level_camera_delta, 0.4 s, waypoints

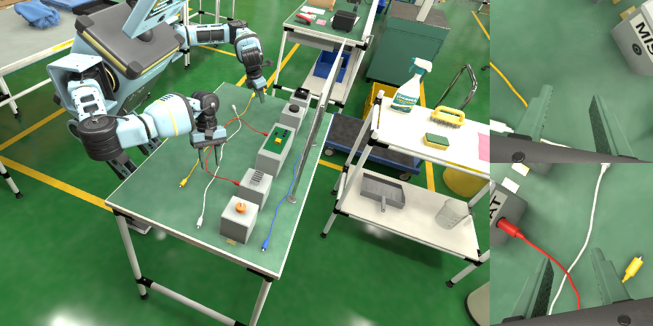R -42 702 726, 14 94 -32, -92 0 -40, 41. L 144 704 1183, 31 94 14, 40 0 -92, 41. Base. Camera 816, 7 69 72, 99 -10 0

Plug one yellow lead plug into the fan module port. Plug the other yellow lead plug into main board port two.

R470509508499533501500 L496509563500466500500
